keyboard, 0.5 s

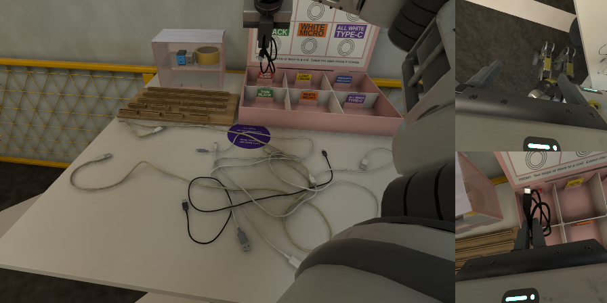R 102 181 660, 8 83 56, 99 -1 -13, 7. L -377 -49 -146, 0 100 0, 77 0 64, 110. Base. Head -40 42. Camera 363, 0 67 74, 100 0 0

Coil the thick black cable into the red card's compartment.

R> d8 f1 w15 x7
